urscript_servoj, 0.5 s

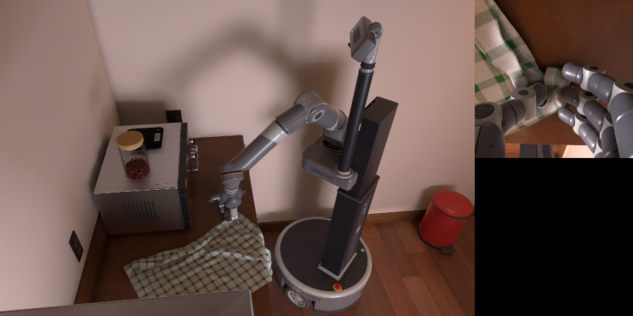R joints -90 45 -22 88 -9 61 86, 260 568 948, 15 -9 -98, 83 -54 18, 16, tips 0 -20 175, 30 19 178, 0 19 178, -30 18 178. Torso joints 803. Camera -479 1373 2166, 50 -58 -64, -77 -64 -1
servoj([-1.5781, 0.7803, -0.3897, 1.5382, -0.1609, 1.0728, 1.4929])
rq_move(229)
set_thumb([0.000, -0.020, 0.175])
set_index([0.030, 0.019, 0.178])
set_middle([0.000, 0.019, 0.178])
set_ring([-0.030, 0.018, 0.178])
set_torso([0.803])

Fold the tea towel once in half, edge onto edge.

servoj([-1.5904, 0.7910, -0.4030, 1.5228, -0.1825, 1.0914, 1.5017])
rq_move(253)
set_thumb([0.000, -0.011, 0.173])
set_index([0.030, 0.013, 0.177])
set_middle([0.000, 0.013, 0.177])
set_ring([-0.030, 0.011, 0.177])
